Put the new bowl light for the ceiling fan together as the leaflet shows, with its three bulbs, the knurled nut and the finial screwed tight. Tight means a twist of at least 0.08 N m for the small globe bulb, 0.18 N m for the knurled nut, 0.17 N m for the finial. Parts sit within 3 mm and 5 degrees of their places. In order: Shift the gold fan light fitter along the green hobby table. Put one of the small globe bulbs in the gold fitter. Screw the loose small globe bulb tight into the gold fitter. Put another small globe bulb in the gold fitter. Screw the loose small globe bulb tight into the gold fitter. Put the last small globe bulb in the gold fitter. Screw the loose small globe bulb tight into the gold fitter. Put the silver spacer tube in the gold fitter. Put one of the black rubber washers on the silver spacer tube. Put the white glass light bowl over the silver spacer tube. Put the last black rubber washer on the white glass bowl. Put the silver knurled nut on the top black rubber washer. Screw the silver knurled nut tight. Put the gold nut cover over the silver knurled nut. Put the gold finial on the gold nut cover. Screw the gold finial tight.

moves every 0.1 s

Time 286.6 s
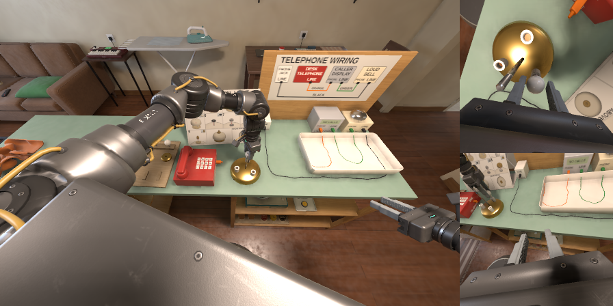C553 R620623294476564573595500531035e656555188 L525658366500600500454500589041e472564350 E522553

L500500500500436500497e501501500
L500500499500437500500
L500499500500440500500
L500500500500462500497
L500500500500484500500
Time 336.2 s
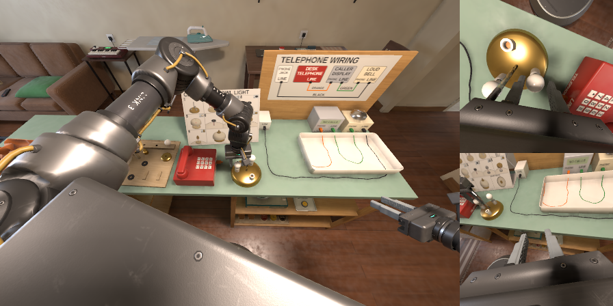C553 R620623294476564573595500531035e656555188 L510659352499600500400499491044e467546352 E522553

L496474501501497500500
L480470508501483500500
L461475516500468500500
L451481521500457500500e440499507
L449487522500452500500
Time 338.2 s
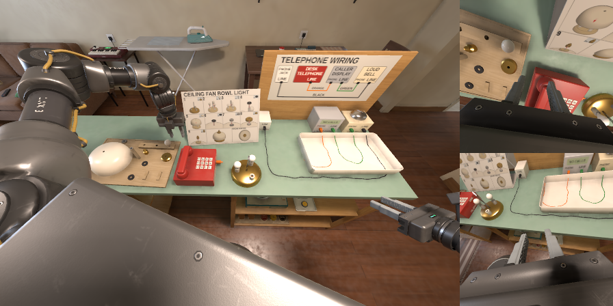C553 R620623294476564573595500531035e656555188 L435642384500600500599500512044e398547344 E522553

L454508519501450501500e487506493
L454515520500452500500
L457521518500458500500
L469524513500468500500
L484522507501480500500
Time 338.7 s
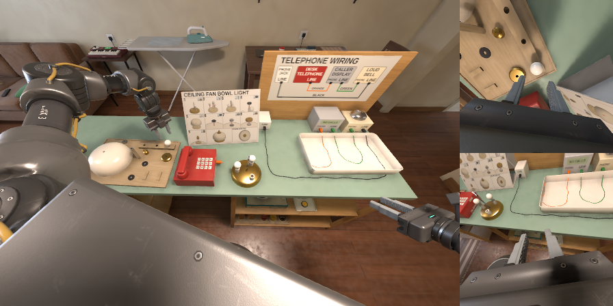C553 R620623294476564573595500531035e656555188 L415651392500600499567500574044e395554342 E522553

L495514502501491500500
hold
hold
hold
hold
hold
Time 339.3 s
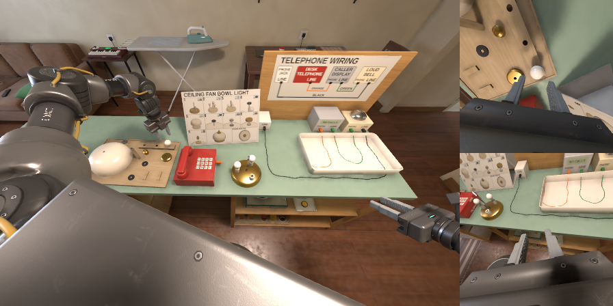C553 R620623294476564573595500531035e656555188 L414653393500600500564500577044e395556342 E522553

hold
L501499501
L502499501
hold
hold
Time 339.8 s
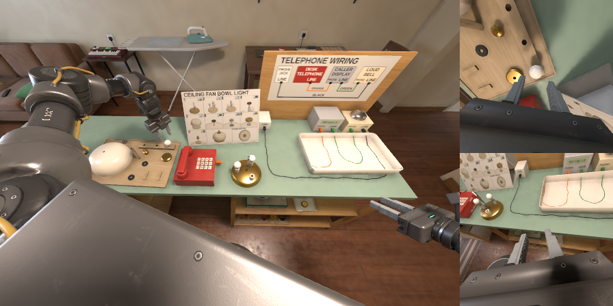C553 R620623294476564573595500531035e656555188 L415653393500600500564500577044e395556342 E522553

hold
Re499506498 L499512500
L499523500
L499529500
L500525502500500500497
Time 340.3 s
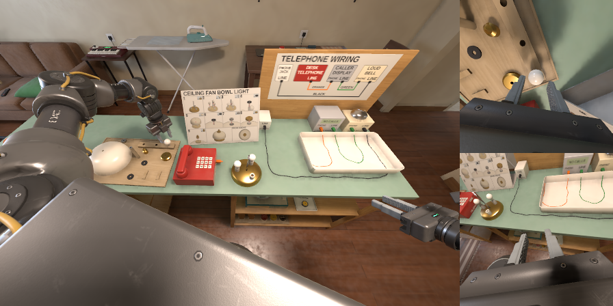C553 R620621294476564573595500531035e656555187 L415658393500600500564500577044e396559343 E522553

L500522500
L499516499
L500508500500500500497
hold
L500500500500500500497
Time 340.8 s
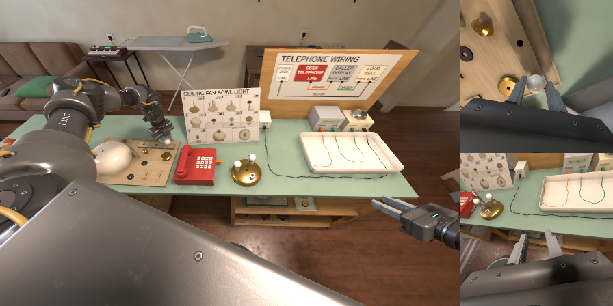C553 R620621294476564573595500531035e656555187 L415666393500600500564500577035e399564344 E522553

hold
L500500500500500500497
hold
L500500500500500500497
L500492500
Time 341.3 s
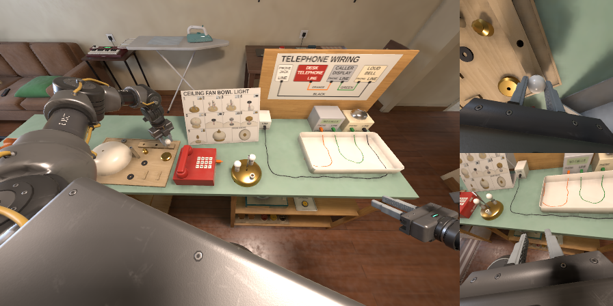C553 R620621294476564573595500531035e656555187 L415666393500600499564500577033e399564344 E522553

L500477500500498500500
L505460498501495500500
L513448494500491500500
L523444490500487500500
Re501500500 L534447487500483500500e499467500
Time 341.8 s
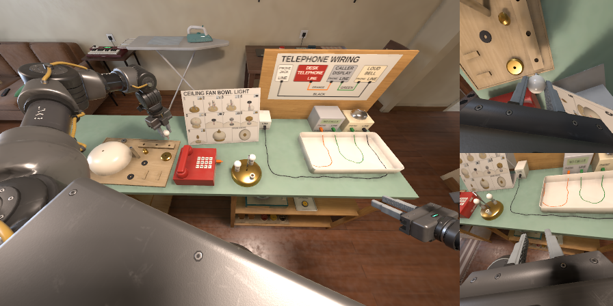C553 R620621294476564573595500531035e656555187 L421643391500600501552499585033e394554341 E522553

L543454483500481500500e507464503
L549460480499479500500e515463506
L553466478499477500500e520470508
L555471477499475500500e524473509
L557474476499474500500e530476511
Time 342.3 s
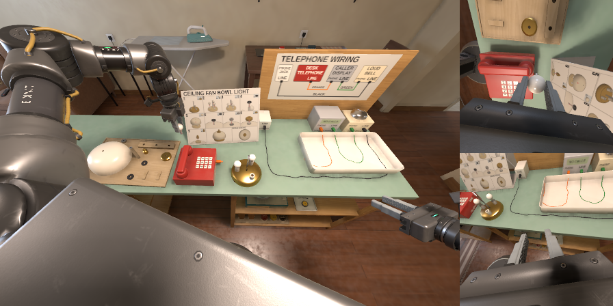C553 R620621294476564573595500531035e656555187 L444626382500600501520499598033e400538344 E522553

L558478475499474500500e535476511
L561481475499473500500e540480512
L561485475499473500500e544480511
L561488475499473499500e547484510
L561491474500472499500e548487508
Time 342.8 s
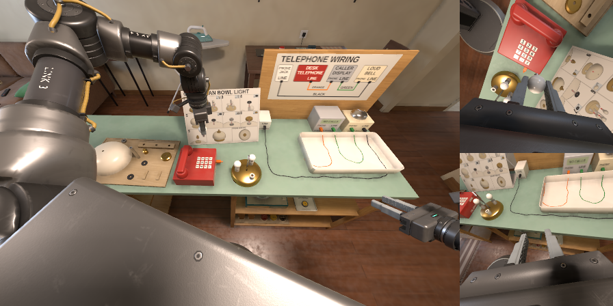C553 R620622294476564573595500531035e656555187 L476617368499600500469500595033e420527349 E522553

L561494474500473499500
L562497474500474500500
L561501474499475500500e557496503
L562506475499475499500e560496499
L559511476500477499500
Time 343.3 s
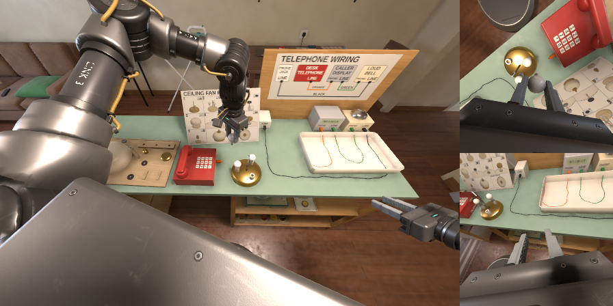C553 R620621294476564573595500531035e656555187 L504617356499600500434500575033e448524351 E522553

L558518475500479500500
L552526478500481500500
L544535482500484499500
L531537487500487499500
L517533493500491499500
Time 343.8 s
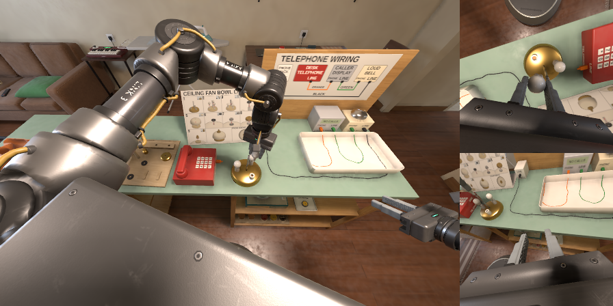C553 R620621294476564573595500531035e655555187 L529631346499600499414500551033e473537349 E522553

L505523498501495499500
hold
L499502500
hold
L501500500
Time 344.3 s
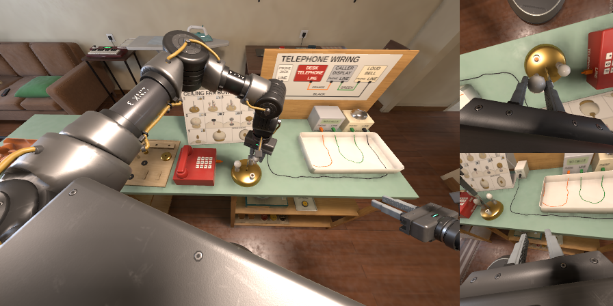C553 R620621294476564573595500531035e656555187 L530637345500600500412500547033e475542349 E522553

hold
L499500500
hold
hold
hold
hold
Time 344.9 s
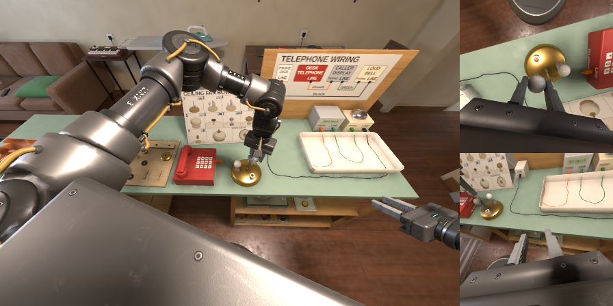C553 R620621294476564573595500531035e656555187 L530637345500600500412500547033e475542349 E522553

L498510492
L495522484499500500500
L495533485
L497535492
L498531497
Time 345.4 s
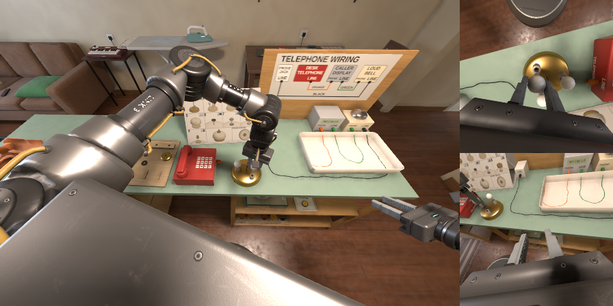C553 R620621294476564573595500531035e656555187 L529648340500600499412500547033e476551350 E522553

L499521499
L500515500
L500512499
L500507500
hold
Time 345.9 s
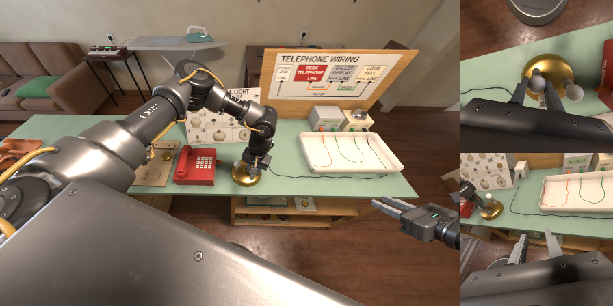C553 R620621294476564573595500531035e656555187 L529656340500600499412500547033e476557349 E522553

hold
L500501500500525500500e506493499
L500501500500549500500
Re500500500 L501501500501562500500e510483497
L500501500500563500500
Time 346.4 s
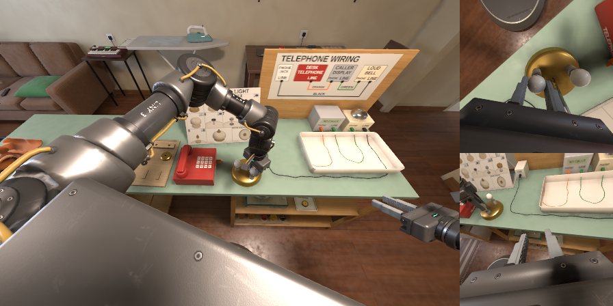C553 R620621294476564573595500531035e656555187 L529655340500600500448500585033e479552349 E522553

L500501500500564500500
L500501500500563500500e509484496
L500501500500564499500e506490497
L500501500500564500500
L500501500501564500500e501498500
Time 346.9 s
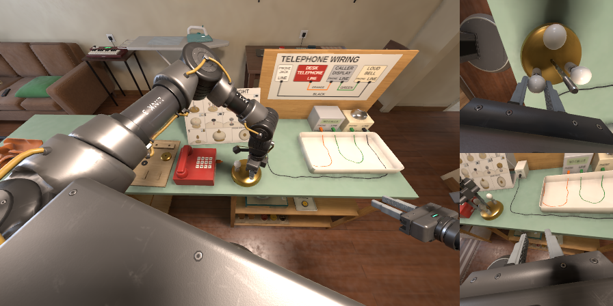C553 R620621294476564573595500531035e656555188 L529656340500600499544501590033e482547347 E522553

L500501501501564499500e498503501
L500501501500563499500
L500501501500562500500e499501501
L500501501501563500500
L500501501500563499500e498501501
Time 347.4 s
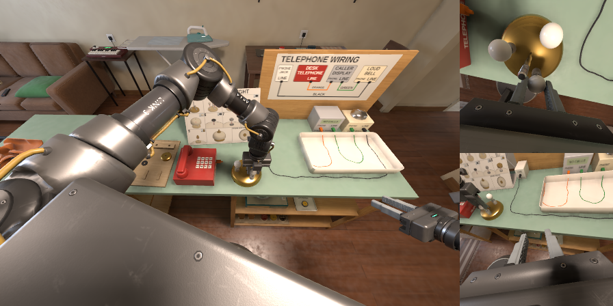C553 R620622294476564573595500531035e656555188 L529656340500600499600500500033e483547347 E522553

L500501501500563499500e498501501
L500501501500563499500e498501501
L501501501500564499500e498504501
L501501501500563499500
L501501501500564499500e500500500
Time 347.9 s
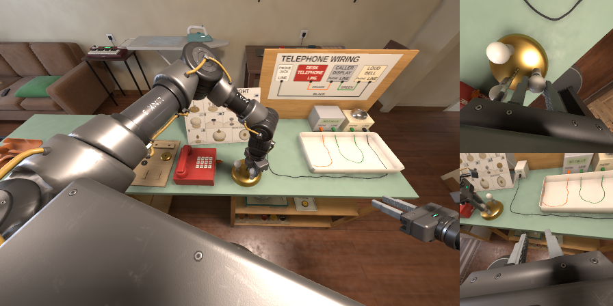C553 R620621294476564573595500531035e656555187 L529656340500600499534500406033e482546347 E522553

L501501501500563499500e500502500
L501501501500564499500e498503501
L501501501500563499500e500501500
L501501500500563499500e500501500
L501501500500564500500e502501499
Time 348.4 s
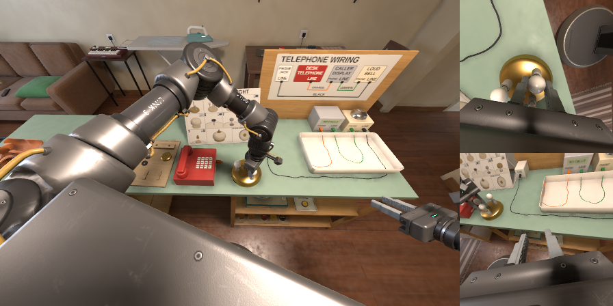C553 R620622294476564573595500531035e656555188 L529657340500600500431500427033e482547347 E522553

L501501500500564500500
L501501500500559500508
L501500500500539499500
L501499500500516500500
L499499501500503500500
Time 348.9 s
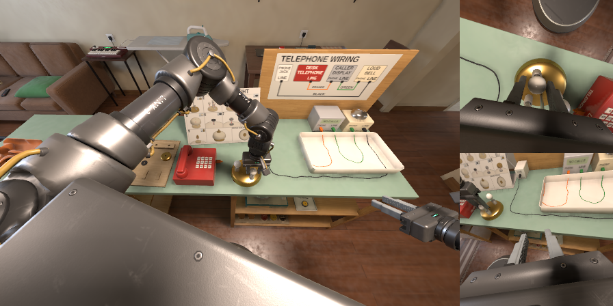C553 R620621294476564573595500531035e656555187 L529656340500600500400500497041e484544346 E522553

hold
hold
hold
hold
hold
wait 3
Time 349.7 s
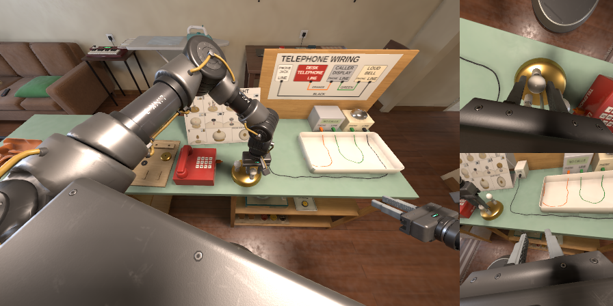C553 R620621294476564573595500531035e656555187 L529656340500600500400500498041e485544346 E522553

hold
L499500499
hold
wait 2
L500500500500475500500
L500500500500450500500
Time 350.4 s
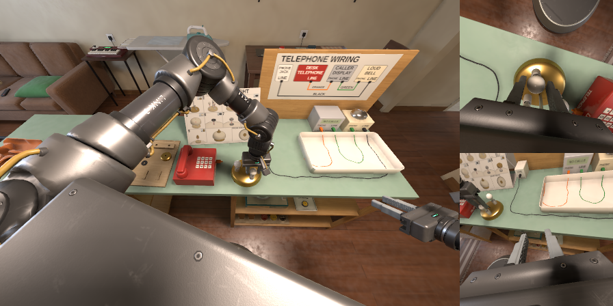C553 R620621294476564573595500531035e656555187 L529656340500600500401500488041e484544346 E522553

L500500500500437500500
L500500500500437500500
L500500499500436500500
L499500500500437500500
L499500500500437500500
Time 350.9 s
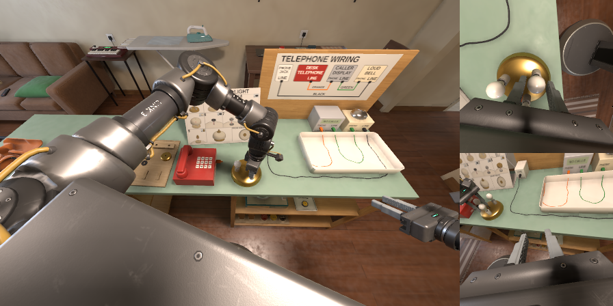C553 R620621294476564573595500531035e656555187 L529656340500600500467500406041e478553349 E522553

L500501500500437501500
L500500500500436501500
L500500500500436500500e496513501
L500500500500436500500
L500500500500437500500
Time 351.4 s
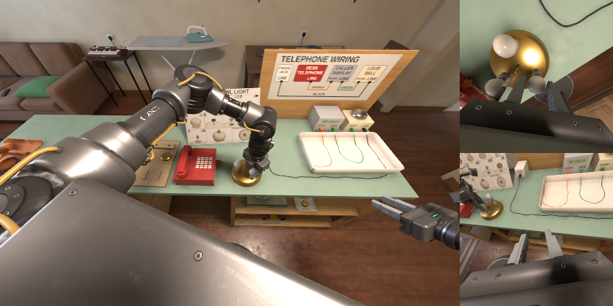C553 R620622294476564573595500531035e656555187 L529656340500600499570500429041e475560350 E522553

L499501499500438501500e497506500
L500500500500437501500e499501500
L500500500500436501500e500500500
L500500500500436500500e500502500
L500500500500437500500e500500500
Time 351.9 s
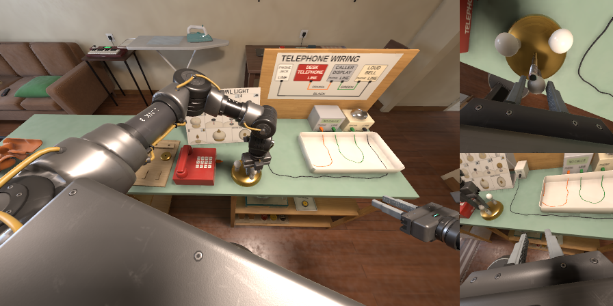C553 R620621294476564573595500531035e655555187 L528656340500600499595500530041e474562350 E522553

L500500500500436500500e500499500
L499500500500437501500e500499500
L500499500500436501500e500499500
L500500499500437501500e502501499
L500499499500437500500e500500500
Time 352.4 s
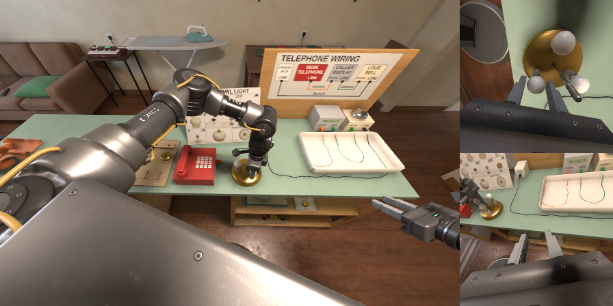C553 R620621294476564573595500531035e656555187 L529656340500600500515501599041e474562350 E522553

L500500500500436500500e500500500
L499501500500436500497e501502500
L500499500500436500500
L500500500500440500500e496509500
L500500500500462500497
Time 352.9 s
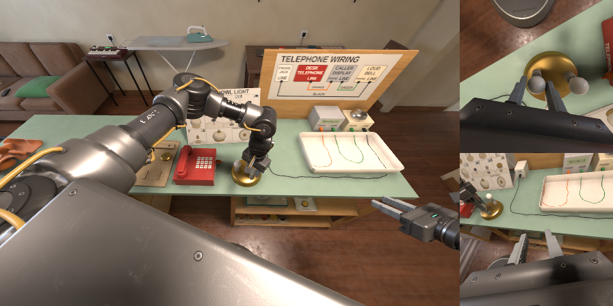C553 R620622294476564573595500531035e656555187 L529656340500600500425500567038e474565350 E522553

L500500500500483500500
L500500500500497500497
hold
L500500500500501500497
hold
L500500500500500500500
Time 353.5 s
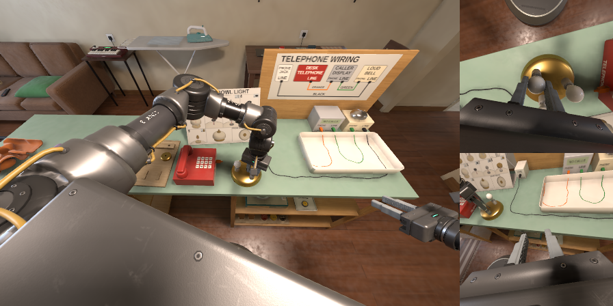C553 R620621294476564573595500531035e656555187 L529656340500600500412500547032e474565350 E522553

hold
hold
L500500500500525500500
L500500500500549500500
L500500500500562500500e505486500
L500500500500563500500
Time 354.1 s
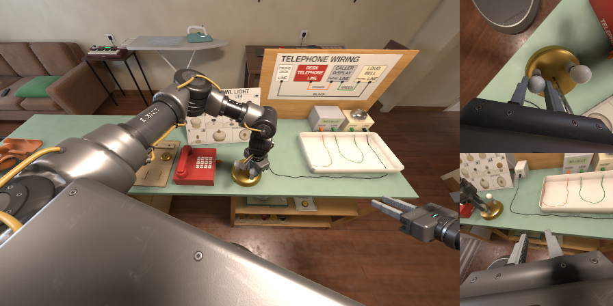C553 R620621294476564573595500531035e656555187 L529656340500600500458500591032e475562350 E522553

L500500500500564500500
L500500500500563500500e507485499
Re500499500 L500500500500564500500
L500500500500564500500
L500500500500563500500
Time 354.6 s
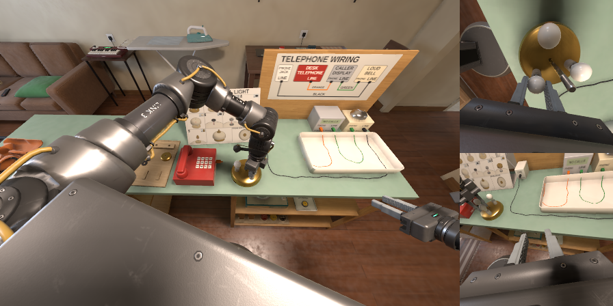C553 R620621294476564573595500531035e656555187 L529657340500600500563501578032e478554349 E522553

L500500500500564499500e507485497
L500500500500564499500
L500500500500563500500
L500500500500563500500
L499500500500563500500e504494498
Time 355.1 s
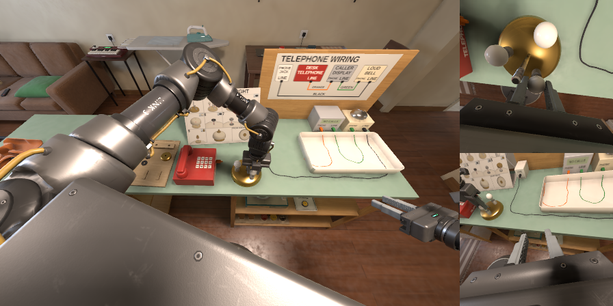C553 R620621294476564573595500531035e656555187 L529656340500600499598500478032e482547347 E522553

L499500500500564499500e501500499
L499500500500563499500e498502501
L500500500500564499500e500500500
L500500500500564499500e498503501
L500500500500563499500
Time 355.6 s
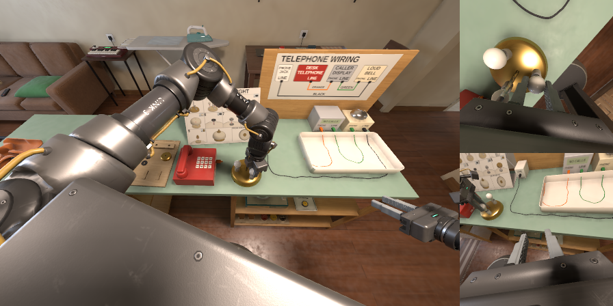C553 R620621294476564573595500531035e656555187 L529656340500600500523500403032e482547347 E522553

L500500500500563499500e498500501
L499500500500563500500e500501500
L499500500500564500500e500501500
L499500500500564500500e500501500
L500500500500563500500
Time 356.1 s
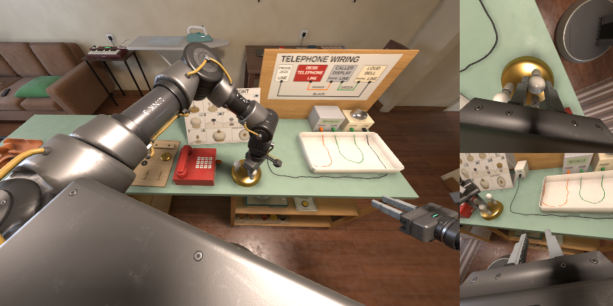C553 R620621294476564573595500531035e656555187 L529657340500600500431500428032e482547347 E522553

L500500500500563500500
L500500500500560500508
L500500500500540500500
hold
hold
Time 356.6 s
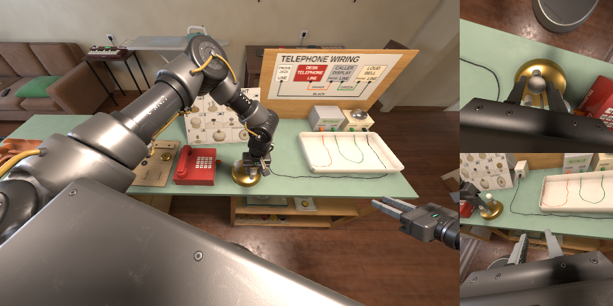C553 R620621294476564573595500531035e656555187 L529657340500600500400500498040e485543345 E522553

hold
hold
hold
L500500500500476500500
L499500500500451500500
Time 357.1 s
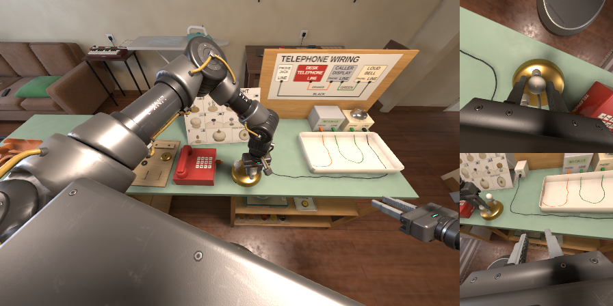C553 R620621294476564573595500531035e656555187 L529657340500600500403500477040e485544346 E522553

L499500500500438500500
L499500500500436500500
L500500500500436500500
L500500500500437500500
L500501500500438500500
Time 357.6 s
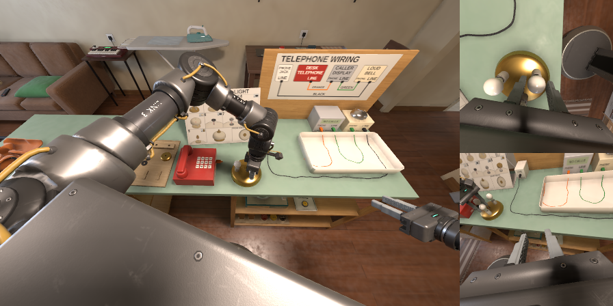C553 R620621294476564573595500531035e656555187 L529657340500600500466500406040e479552348 E522553

L500501500500436500500
L500500500500436500500
L500500500500437501500e494513501
L500500500500437501500
L500500500500437501500
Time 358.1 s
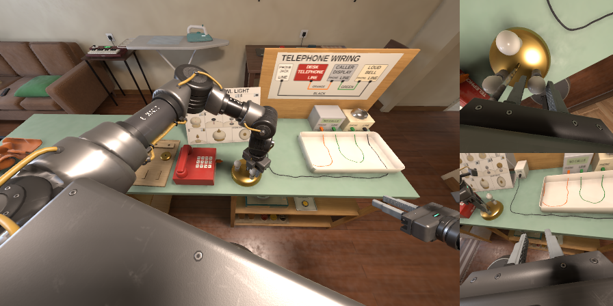C553 R620621294476564573595500531035e656555187 L529656340500600499569500428040e476559349 E522553

L500499500500436500500e496512500
L499500500500436500500e499503500
L499500500501437500500e499499500
L499501499500438501500e501498500
L501500499500437501500
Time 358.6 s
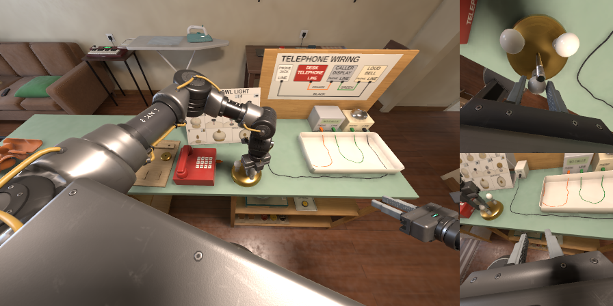C553 R620621294476564573595500531035e656554187 L528657340500600500591500541040e474562350 E522553

L501500500500437500500e500498500
L500500500500437500500
L499499501500437500500e501497500
L499500499500436500500e499501500
L500499500500437500500e502496500
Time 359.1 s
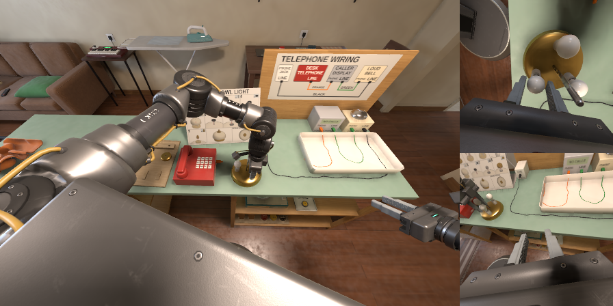C553 R620621294476564573595500531035e656555187 L529657340500600500504500600040e475563350 E522553

L500501499499436500500
L500500500500437500497e500500500
L499500500500437501500e499501500
L500499501500441500500
L500500500499461500497
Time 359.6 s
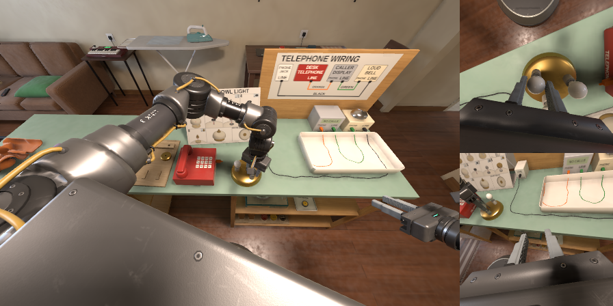C553 R620621294476564573595500531035e656555187 L529656340500600500414500552034e474564350 E522553

L500500500
L500500500500497500497
hold
L500500500500501500497
L499500500500501500500
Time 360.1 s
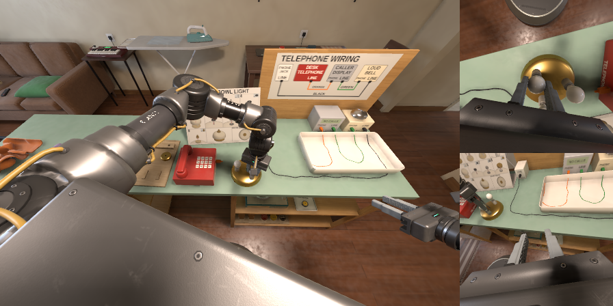C553 R620621294476564573595500531035e656555187 L529656340500600499412500547032e474565350 E522553

hold
hold
L500500500500525500500
L500500500500549500500e504486500
L500500500500562500500
L500500500500563500500
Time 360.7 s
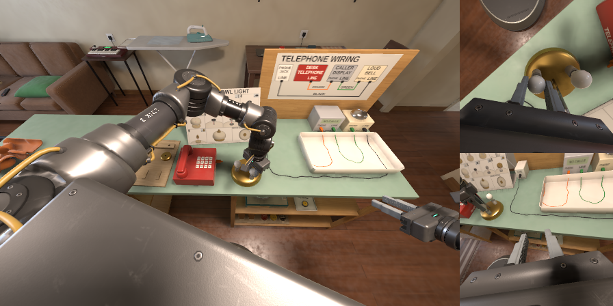C553 R620621294476564573595500531035e656555187 L529657340500600499448501585032e475561350 E522553

L499500500500564500500e506485499
L499500500500563500500
L499500500500564500500
L499500500500564500500e509485498
L499500500500564499500
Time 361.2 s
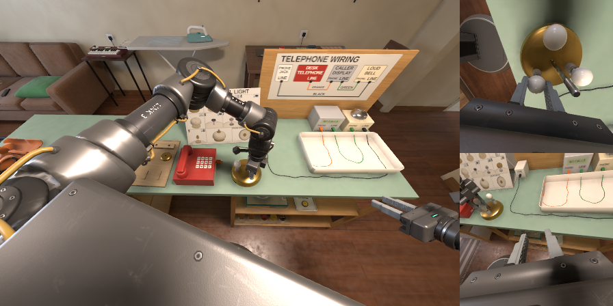C553 R620621294476564573595500531035e656555187 L529657340500600499554501584032e478555349 E522553

L499500500500563499500e508482497
L500500500501563500500
L500500500501564500500
L500500500500564500500e505492498
L500500500500563500500e499499501
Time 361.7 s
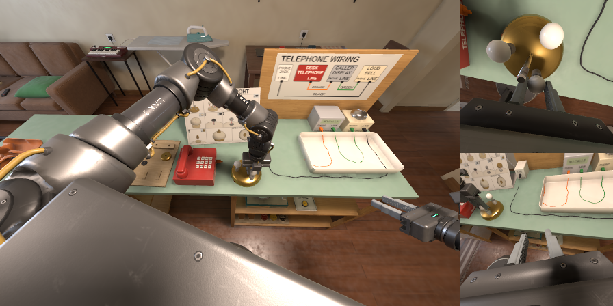C553 R620621294476564573595500531035e656555187 L529657340500600499599500488032e482548347 E522553

L500500500500563499500
L500500500500564499500e500499500
L500500500500563500500e499502501
L500500500500563500500e499501501
R500500500 L500500500500564499500e498500501
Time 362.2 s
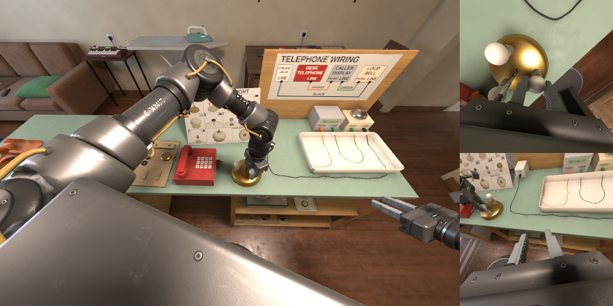C553 R620622294476564573595500531035e656555187 L529657340499600500544500410032e482548347 E522553

L500500500500563499500e500498500
L500500500500563500500e500501500
L500500500500563500500e498504501
L500500500499563500500
L500500500499563500500e499499501
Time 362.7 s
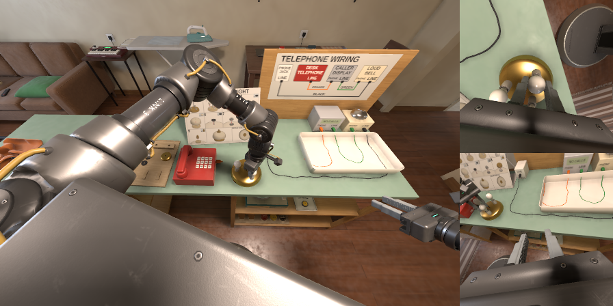C553 R620621294476564573595500531035e656555187 L529657340500600500431500428032e482548347 E522553

L500500500500563500500
L500500500500560499508
L500500500500539500500
L500500500500517500500
hold
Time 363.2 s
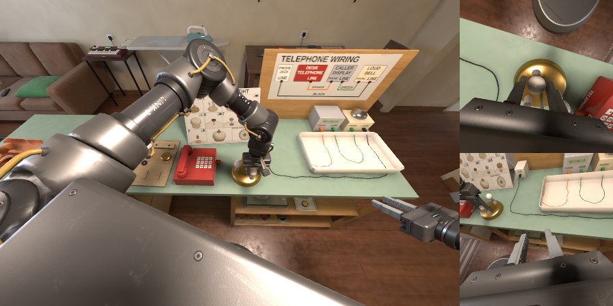C553 R620621294476564573595500531035e656555187 L529657340500600500400500497040e484545346 E522553

hold
hold
L499500500500477500500
L500500500500455500500
L500500500500442500500
